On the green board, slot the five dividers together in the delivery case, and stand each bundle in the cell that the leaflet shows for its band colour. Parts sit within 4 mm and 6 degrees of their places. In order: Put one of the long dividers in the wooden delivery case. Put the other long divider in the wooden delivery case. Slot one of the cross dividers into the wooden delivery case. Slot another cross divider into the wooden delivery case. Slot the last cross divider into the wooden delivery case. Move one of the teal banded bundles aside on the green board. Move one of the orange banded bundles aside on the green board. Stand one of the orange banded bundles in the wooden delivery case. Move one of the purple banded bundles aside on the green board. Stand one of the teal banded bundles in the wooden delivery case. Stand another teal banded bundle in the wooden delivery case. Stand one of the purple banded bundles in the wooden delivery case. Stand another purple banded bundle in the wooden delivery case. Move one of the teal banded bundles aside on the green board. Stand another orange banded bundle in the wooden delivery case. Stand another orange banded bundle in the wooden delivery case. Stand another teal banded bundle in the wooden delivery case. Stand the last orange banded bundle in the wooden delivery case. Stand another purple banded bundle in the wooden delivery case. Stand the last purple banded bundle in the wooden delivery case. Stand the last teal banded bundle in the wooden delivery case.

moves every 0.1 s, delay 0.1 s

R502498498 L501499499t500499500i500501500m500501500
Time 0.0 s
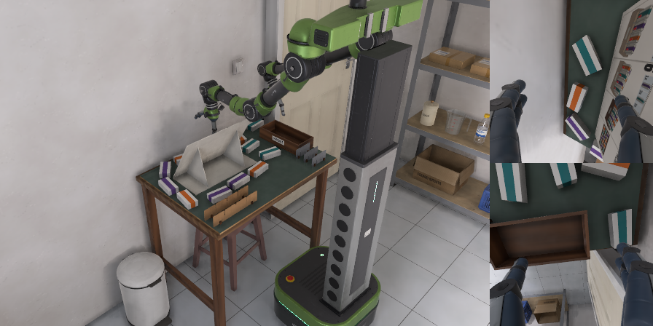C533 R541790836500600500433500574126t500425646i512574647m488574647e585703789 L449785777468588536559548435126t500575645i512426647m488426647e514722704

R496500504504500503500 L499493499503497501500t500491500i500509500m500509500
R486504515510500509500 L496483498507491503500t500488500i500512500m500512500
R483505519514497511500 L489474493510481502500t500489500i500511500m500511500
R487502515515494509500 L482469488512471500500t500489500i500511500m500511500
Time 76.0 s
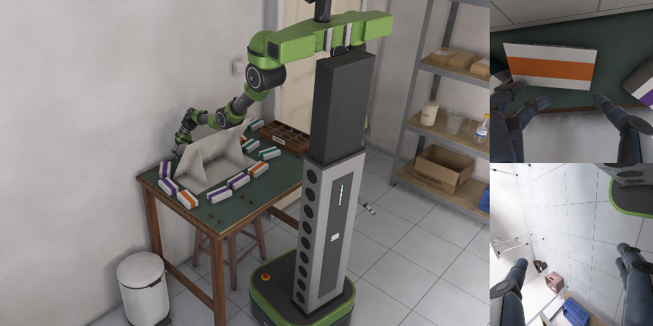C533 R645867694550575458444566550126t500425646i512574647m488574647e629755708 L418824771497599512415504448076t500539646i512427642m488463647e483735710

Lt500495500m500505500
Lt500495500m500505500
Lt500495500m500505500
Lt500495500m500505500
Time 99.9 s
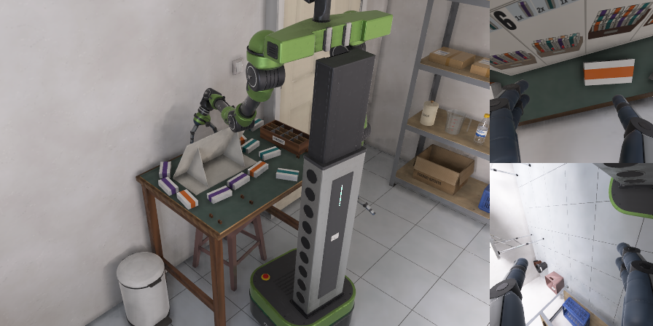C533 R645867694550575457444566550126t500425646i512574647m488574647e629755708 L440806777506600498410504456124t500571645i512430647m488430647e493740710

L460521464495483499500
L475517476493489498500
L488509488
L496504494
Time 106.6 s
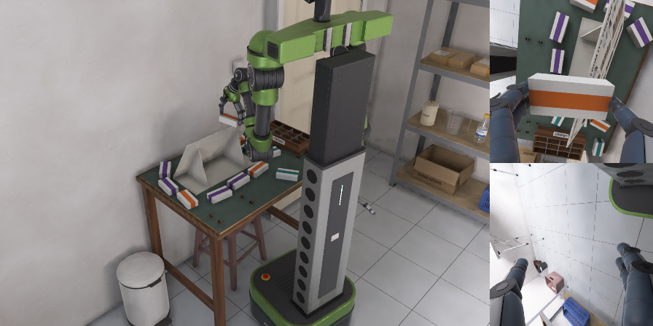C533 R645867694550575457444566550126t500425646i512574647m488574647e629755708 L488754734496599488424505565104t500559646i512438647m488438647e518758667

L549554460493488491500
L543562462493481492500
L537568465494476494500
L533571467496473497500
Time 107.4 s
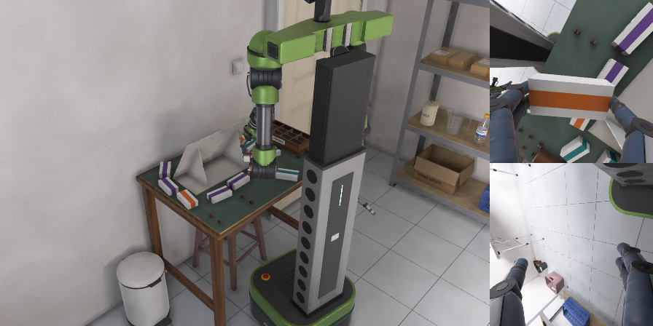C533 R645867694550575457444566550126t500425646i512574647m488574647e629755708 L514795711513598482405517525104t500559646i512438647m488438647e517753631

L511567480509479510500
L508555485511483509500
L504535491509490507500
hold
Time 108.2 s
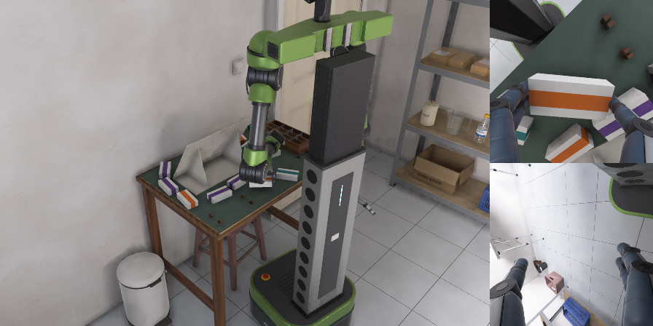C533 R645867694550575457444566550126t500425646i512574647m488574647e629755708 L518820705503600497400503501104t500559646i512438647m488438647e508751625

L500510500500500501500
L500521499500499503500
L500525499
L500521500t500477501i500521502m500520502
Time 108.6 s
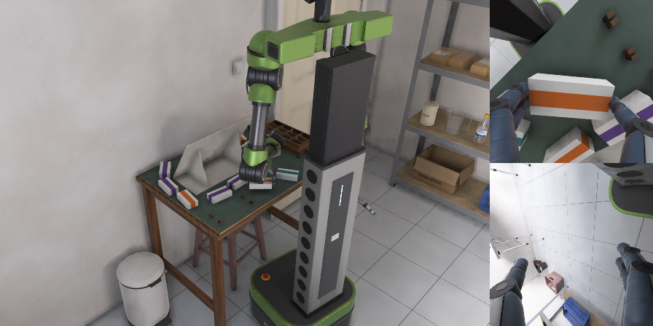C533 R645867694550575458444566550126t500425646i512574647m488574647e629755708 L518825704501600497400501500104t500559646i512438647m488438647e508751627

L500513500t500492501i500507501m500507501
Lt500501500i500499500m500499500
Lt500502500i500498500m500498500
Lt500503500i500497500m500497500
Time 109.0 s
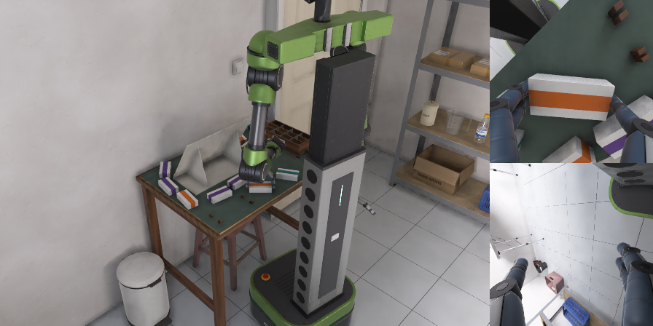C533 R645867694550575458444566550126t500425646i512574647m488574647e629755708 L518828704500600497400500500111t500563645i512435647m488435647e508751627

Lt500503500i500496500m500496500
Lt500507500i500495500m500495500
Li500498500m500498500
Lt500504500
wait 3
L500486501
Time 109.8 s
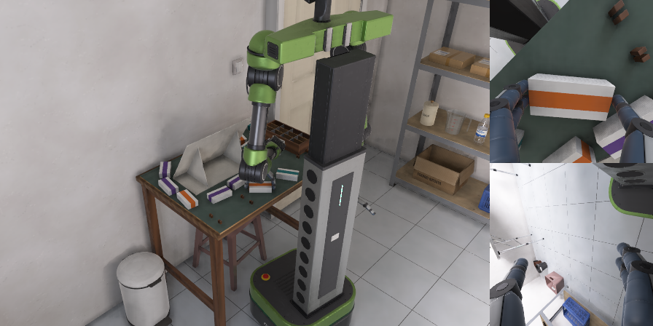C533 R645867694550575457444566550126t500425646i512574647m488574647e629755708 L518828704500600497400500500120t500569645i512432647m488432647e508751627

L500474501500501501500
L500475500
L500485500
L500495499500500500500
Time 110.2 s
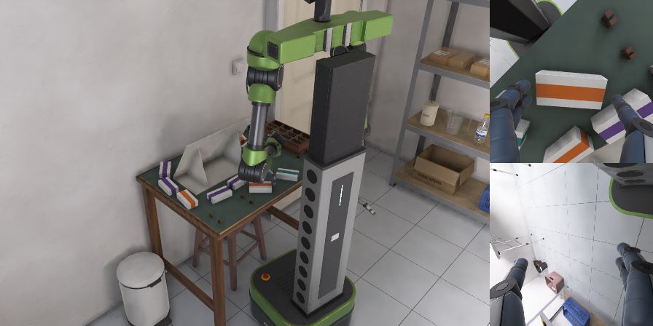C533 R645867694550575457444566550126t500425646i512574647m488574647e629755708 L518821705500600497400500501120t500569645i512432647m488432647e507751626

hold
hold
hold
R500498500e500498500 L500497500
R500491500e500491500 L500491500e500491500
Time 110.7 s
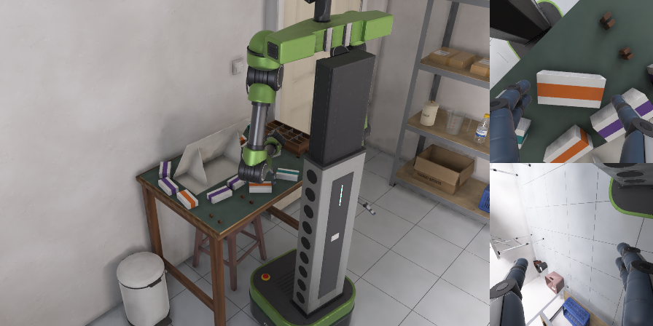C533 R645867694550575457444566550126t500425646i512574647m488574647e629755708 L518821705500600497400500500120t500569645i512432647m488432647e507751626

R500482500e500482500 L500482500e500482500
R500474500e501475499 L500475500e500475500
R500472500e500472500 L500472500e500472500
R500475500e498475501 L500475500e500474500
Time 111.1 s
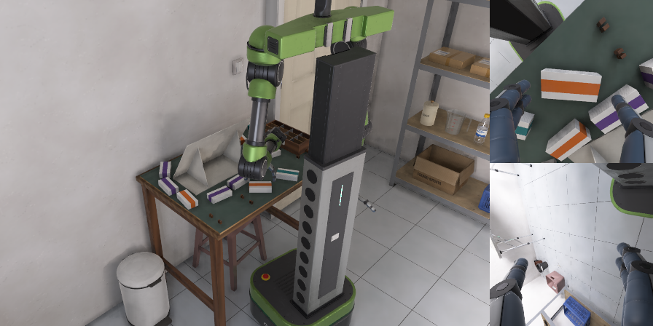C533 R645860694550575458444566550126t500425646i512574647m488574647e629748708 L518814705500600497400500500120t500569645i512432647m488432647e507744626

R500484500e498483502 L500483500e500482500
R500492500
hold
hold
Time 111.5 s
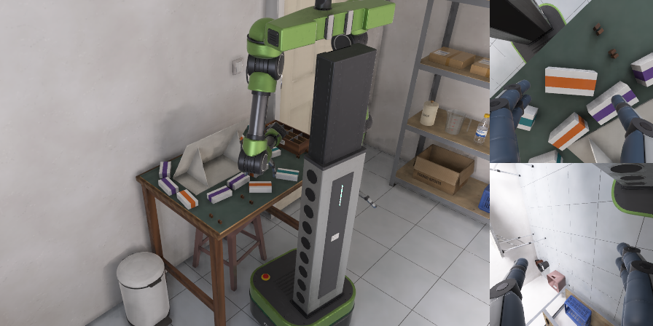C533 R645856694550575458444566550126t500425646i512574647m488574647e629744709 L518810705500600497400500500120t500569645i512432647m488432647e507740626

hold
R498496501499499503500t500501500i500499500m500499500 L497483502502499501500
R495491503499498507500t500510500i500490500m500490500e507493474 L493466506503498501500
R489484506499497513500t500512500i500488500m500488500e512487459 L485447513505496502500
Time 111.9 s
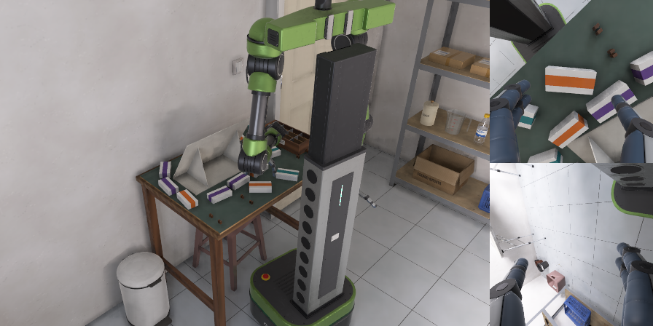C533 R645855694548577457441564549126t500428646i512571647m488571647e630743706 L517805705499600499400499499120t500569645i512432647m488432647e507739625

R483478509499497517500t500511500i500489500m500489500e514483452 L478438519506495502500
R474473512499496522500t500510499i500490499m500490499 L472434525507494502500
R466469516499495525500t500511500i500489500m500489500 L467434529508493503500
R458466518501495529500t500511500i500489500m500489500 L463437534508492504500
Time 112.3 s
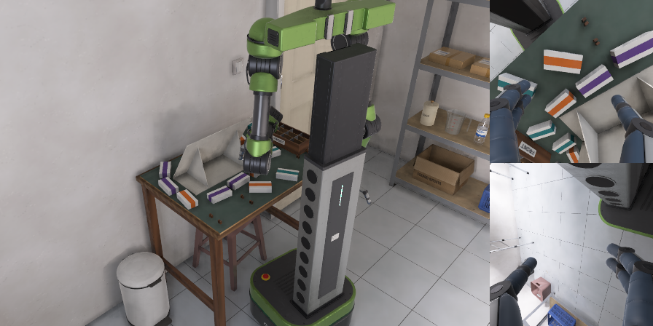C533 R637847698532585458426550546096t500443646i512556647m488556647e635738691 L509785713498600506400498493120t500569645i512432647m488432647e514740627

R450465519502495531500t500512500i500488500m500488500 L460439538508492504500
R443464518504497532500t500502500i500500499m500500499 L458444541508491504500
R438464517505499531500t500507500i500494500m500494500 L456448544508490504500
R434465515507502530500t500503500i500497500m500497500 L454454548507489504500
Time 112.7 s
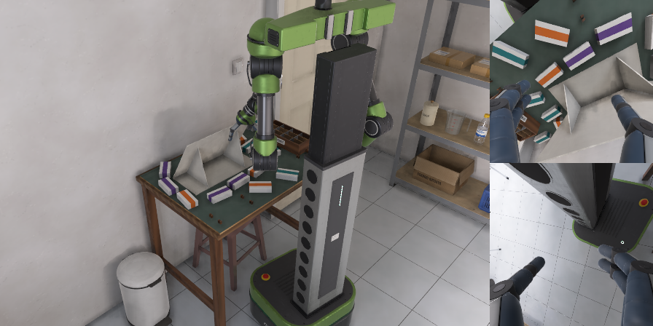C533 R619836704502592462412520543081t500451646i512549646m488549646e646731686 L496766726493599515402495483120t500569645i512432647m488432647e521745642

R432466513508504529500t500504500i500495500m500495500 L453461551506488504500
R430469510508507526500t500505500i500496500m500496500 L452471555505486504500
R431471508507510524500t500515498i500488499m500488499 L451481557504485503500
R430473505506514521500t500504500i500497500m500497500 L453496559503484501500
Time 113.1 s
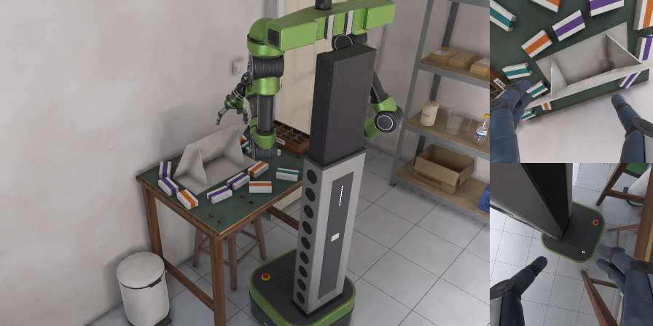C533 R596826708473592472413489549065t500459646i512542646m488542646e659728694 L480755743487597519405494468120t500569645i512432647m488432647e519747666

R431475502504517519500t500497500i500501500m500501500 L455511559501484500500
R429476499502521516500 L461527555499484498500
R428478498500524514500 L468538550498484497500
R426480496497528513500 L476548543497485495500
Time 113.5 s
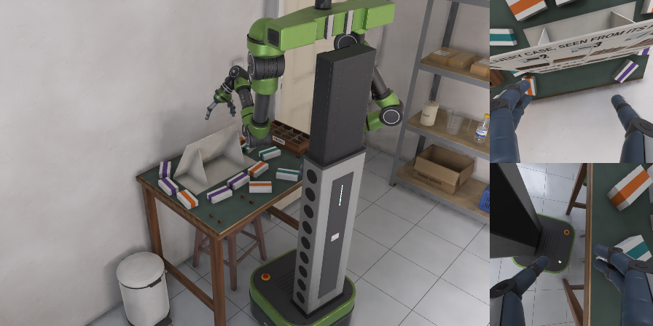C533 R573818710451586484429472564068t500457646i512542646m488542646e663729710 L466761762486598516413495452120t500569645i512432647m488432647e512743686

R426483493493531512500 L482555536496487493500
R428487491488534510500 L488559530495488492500
R432492489484535509500 L492560524495489491500
R438498489480535508500 L496555518495490491500
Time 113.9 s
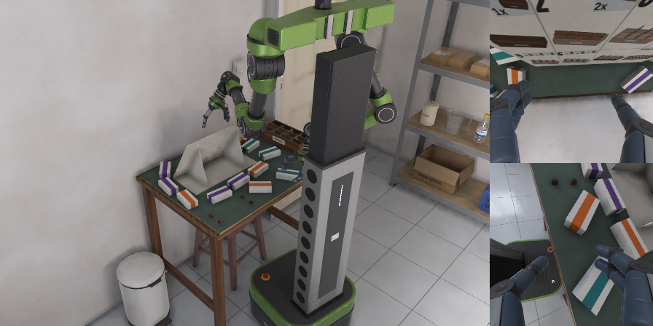C533 R549812708438578496460472587069t500456646i512542646m488542646e657735722 L461780774492599508420499440120t500569645i512432647m488432647e507738699

R446504489477534508500 L498546512496492492500
R458511490477529508500 L500529507498495494500
R471516492480524507500 L501514502499497497500
R484514496486515505500
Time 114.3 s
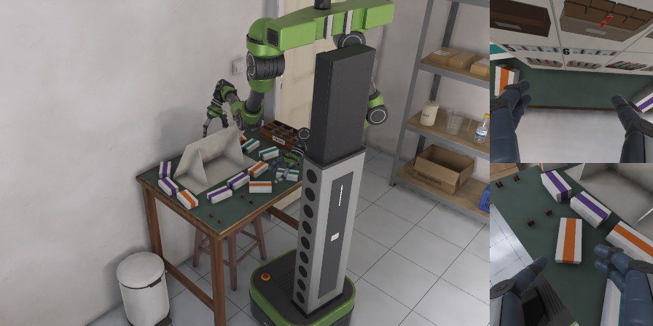C533 R533814705431572500493493600069t500456646i512542646m488542646e650738725 L461792777499600504425502434120t500569645i512432647m488432647e504735705

R493509498492508502500
R498504499
R500502499499501500500
R500501499
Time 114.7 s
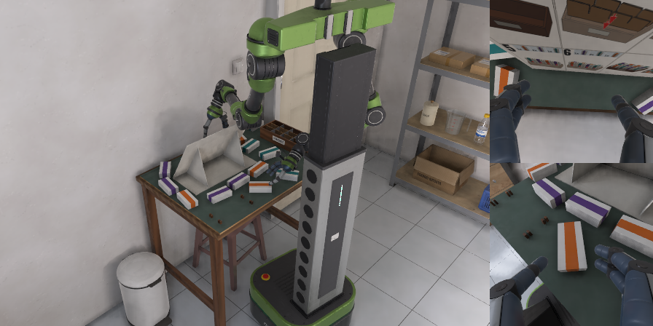C533 R531817705429571500500500600069t500456646i512542646m488542646e648739725 L461792777499600504425502434120t500569645i512432647m488432647e504735705

hold
R499505499
R498513498
R497521498
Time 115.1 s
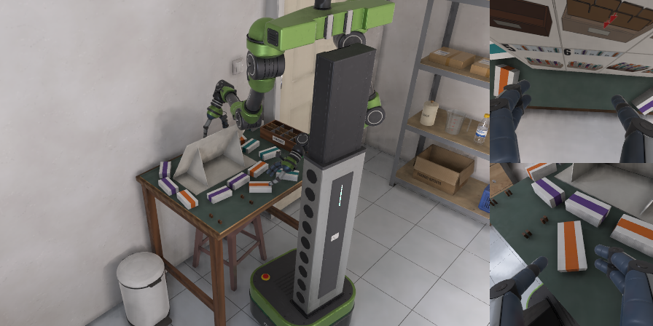C533 R531818705429571500500500600069t500456646i512542646m488542646e647739725 L461792777499600504425502434120t500569645i512432647m488432647e504735705

R498526498
R499526499
R500523499
R500516499t500505500i500495500m500495500
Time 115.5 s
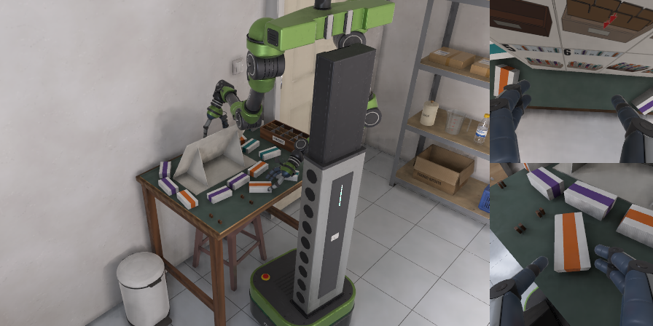C533 R530826705429571500500500600069t500456646i512542646m488542646e643741725 L461792777499600504425502434120t500569645i512432647m488432647e504735705

R500509499
Rt500505500i500495500m500495500
Rt500505500i500495500m500495500
Rt500505500i500495500m500495500
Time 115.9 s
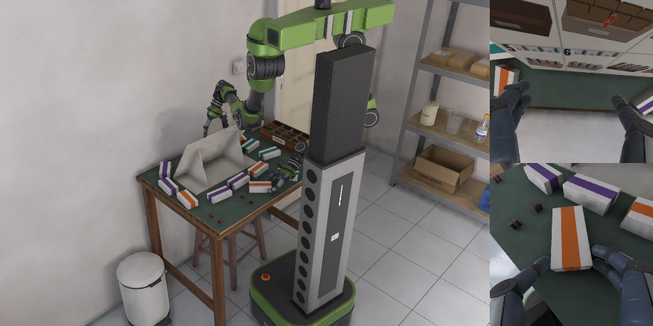C533 R530828705429571500500500600060t500461646i512538646m488539646e642742725 L461792777499600504425502434120t500569645i512432647m488432647e504735705

Rt500505500i500495500
Rt500505500i500495500m500495500
Rt500500499i500500501m500495500
Rt500499500i500501500
Rm500495500
